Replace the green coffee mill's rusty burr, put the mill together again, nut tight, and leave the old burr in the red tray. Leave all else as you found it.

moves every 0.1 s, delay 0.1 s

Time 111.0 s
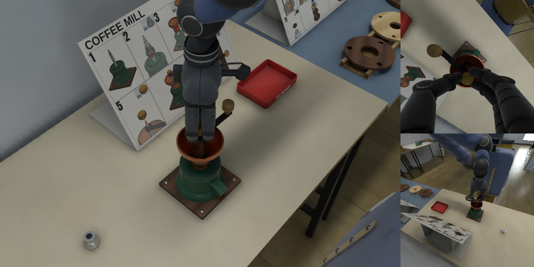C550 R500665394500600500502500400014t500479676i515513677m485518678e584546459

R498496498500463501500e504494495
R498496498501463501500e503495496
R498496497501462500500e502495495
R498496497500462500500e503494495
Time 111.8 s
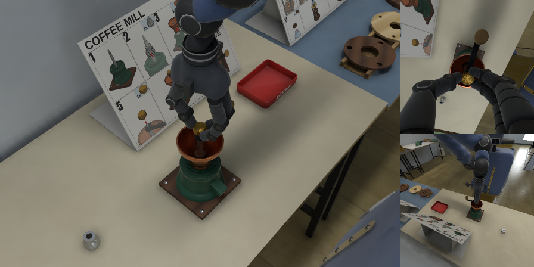C550 R499665395500600500590500456014t500479676i515513677m485518678e586541454

hold
hold
R499495497500486500500
R499495497500471500500
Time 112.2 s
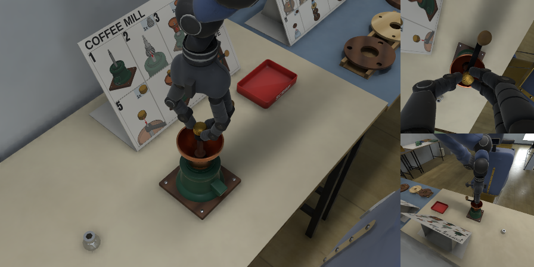C550 R499665395500600500592500461014t500479676i515513677m485518678e586541454

R499495497500466501500e505494494
R499495497500466501500
R499495496500467500500
R499495497500466500500
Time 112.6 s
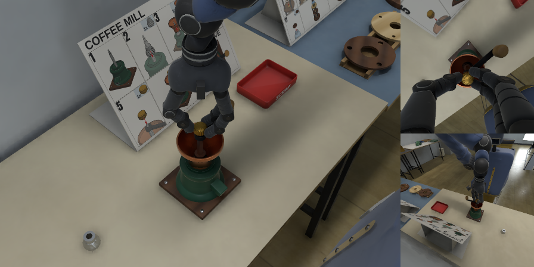C550 R499665395500600500600500505014t500479676i515513677m485518678e587539452

R500495496500465501500e504494494
R500495496500466501500e505493493
R500495496500466500500
R500495496500466500500
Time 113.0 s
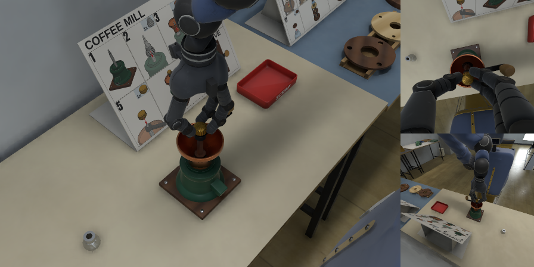C550 R499665394500600500581500559014t500479676i515513677m485518678e587536449

R500496496500466501500
R500495496500466501500e505494494
R501495496500465500500e504493492
R501496496500466500500e503495494
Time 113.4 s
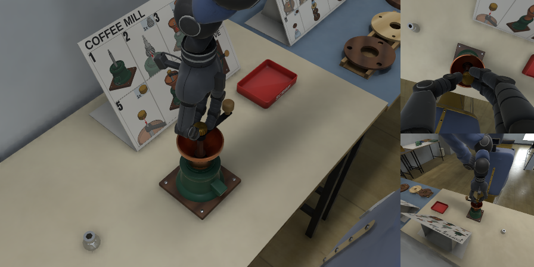C550 R498664394500600500541500591014t500479675i515513677m485519678e588534447

R501495497500466500500e504495496
R501495497500466500500e504495495
R501495497500466500500e504496495
R501495497500465500500e505496495
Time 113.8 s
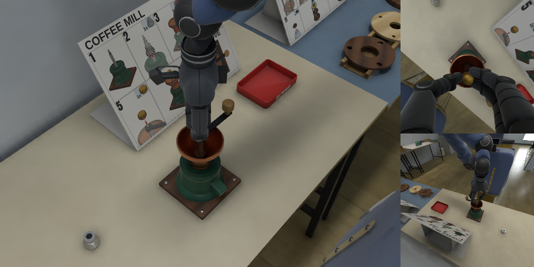C550 R498664394500600501490499599014t500479675i515513677m485519678e588532443

R501495497500466500500t500521491m500482492e504495495
R501495498500467500500e504495495
R501496498500467500500e504495495
R501495498500469500500e504496495
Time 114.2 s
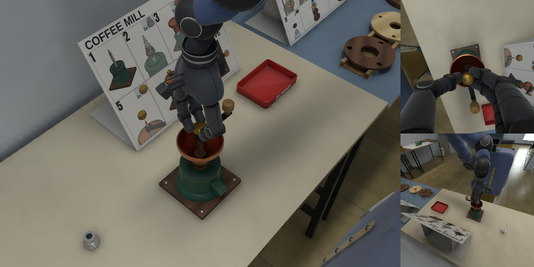C550 R499664393500600501447499585014t500479675i515513677m485519678e589529441

R501495498500480500500e503498498
Re502500500
hold
hold
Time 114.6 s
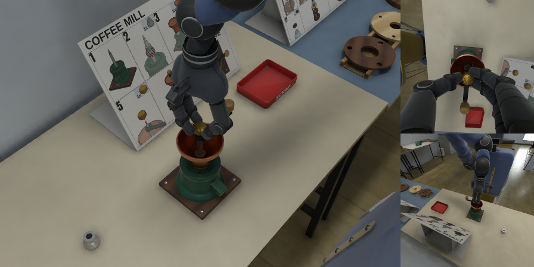C550 R499664393500600500424499565014t500479675i515513677m485519678e590528439

R500497499t500511496i500492496m500490496
R500499499t500500499i500499500m500499500
Rt500499500i500502500m500502500
Rt500498500i500503500m500503500
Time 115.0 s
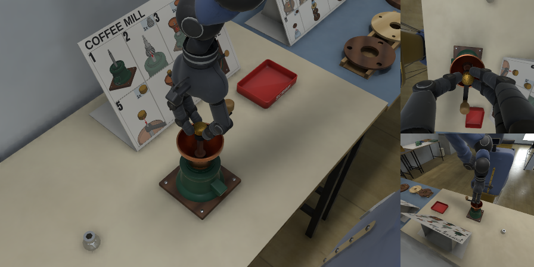C550 R499664393499600500424499565017t500478676i515514678m485520678e590528439

Rt500497500i500504500m500503500
Rt500492500i500512500m500508500
Rt500490500i500516500m500509500
Rt500494501i500511500m500507500
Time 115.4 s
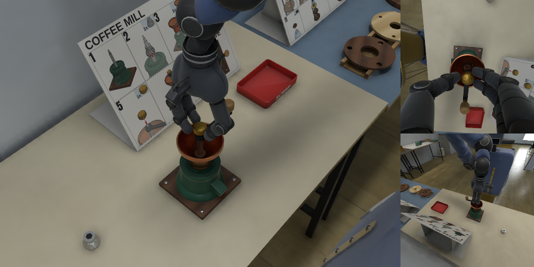C550 R499664393499600500424499565026t500474676i515519678m485524678e590528439

Rm500503500
hold
R500499498500503500500
R500499499500520500500
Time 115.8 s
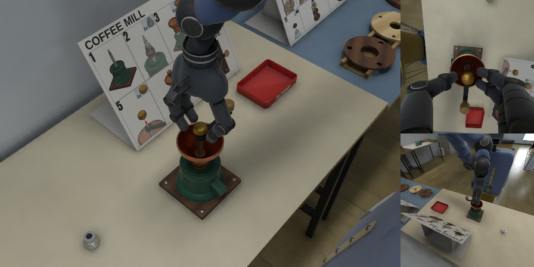C550 R499664393500600500424499566040t500468677i515530678m485531678e590528439

R501499499500538500500e498506508
R501499499500546500500
R500499499500547500500e498508510
R500499499500548500500
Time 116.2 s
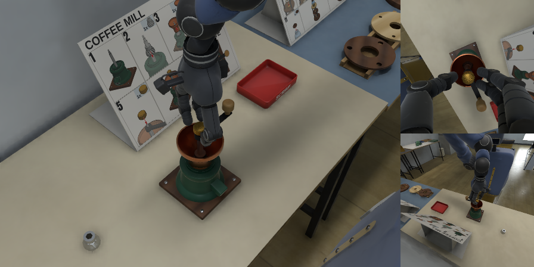C550 R499664393500600500471500596040t500468677i515530678m485531678e590531442

R500499499500548500500e497508509
R499499499500547500500
R499499498500547500500e497507509
R500499498500547500500
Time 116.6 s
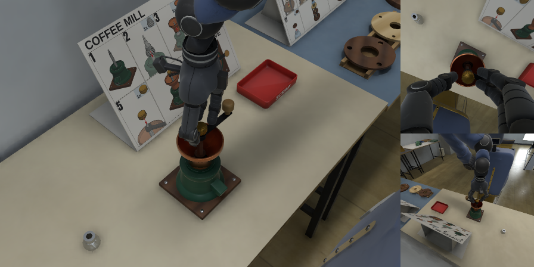C550 R499664394500600500534500594040t500468677i515530678m485531678e588534446

R500499498500547500500e497507508
R500500499500548500500
R500499499500548500500e498508508
R500499499500548500500
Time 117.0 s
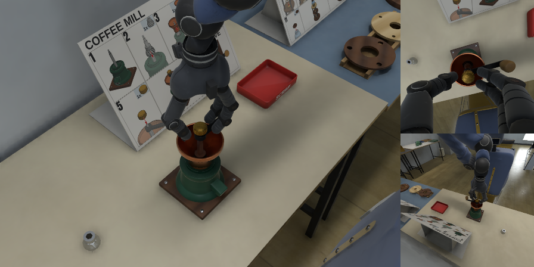C550 R499664394500600500592500539040t500468677i515530678m485531678e587537450

R500499499500547500500e498507508
R500499500500547500500
R500499499500547500500
R500499499500548500500e497508507
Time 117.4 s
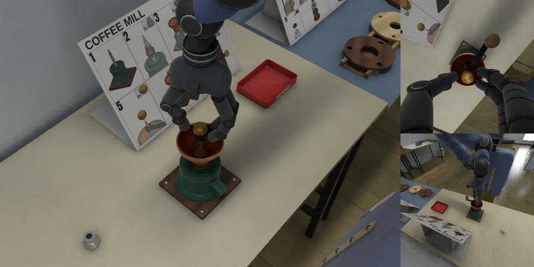C550 R499664394499600500597500477040t500468677i515530678m485531678e586540453

R500499499500547499500
R500498498500547500500e497507506
R500499498500547500500
R501499498500547500500e498507507
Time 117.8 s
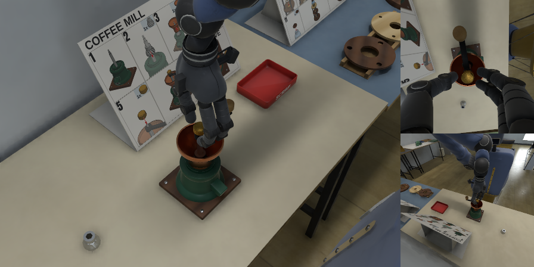C550 R499664394499600500557500418040t500468677i515530678m485531678e585543456

R501500499500548500500
R500499498500548500500e497507506
R500499498500547499500
R500499498500547499500e497508506
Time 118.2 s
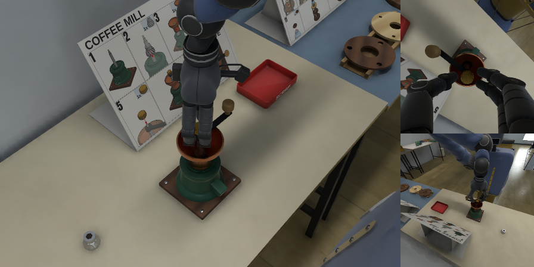C550 R499664394499600500480500402040t500468677i515530678m485531678e584546458

R500500499500548500500
R501499498500547500500e499507507
R501499498500547500500
R500500498500547500500e498507506
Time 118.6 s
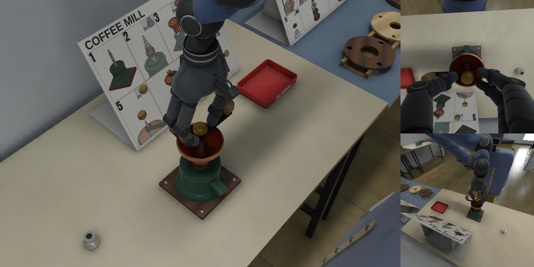C550 R499664394500600500420500440040t500468677i515530678m485531678e583549461

R500500498500548500500
R500499498500547500500e498507506
R500499498500536500500
R500499498500518500500
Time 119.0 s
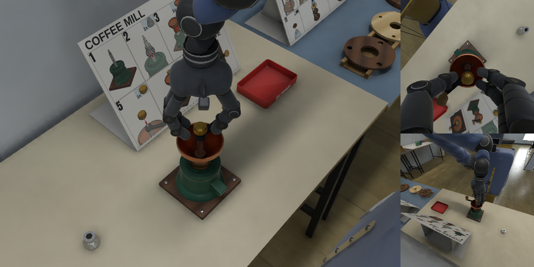C550 R499665394500600500400500507040t500468677i515530678m485531678e581551463

hold
hold
Rt500505500i500496500m500495500
Ri500495500m500494500
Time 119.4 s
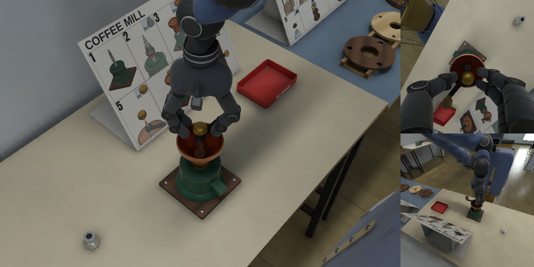C550 R499665393500600500401500515040t500468677i515530678m485530678e581552463

R500499499t500505500
Rt500505500i500495500m500494500
Rt500505500i500495500m500494500
Rt500505500i500495500m500494500
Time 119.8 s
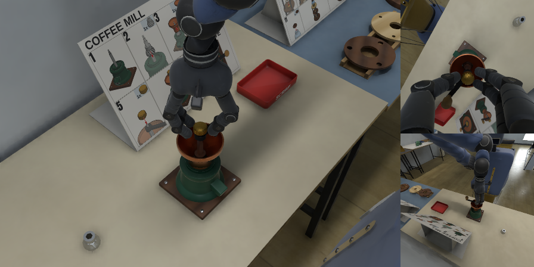C550 R499665394500600500401500515027t500475677i515524678m485523678e581552463

Rt500505500i500495500m500494500
Rt500500499i500495500m500494500
Rt500500499i500495500m500499499
Ri500495500
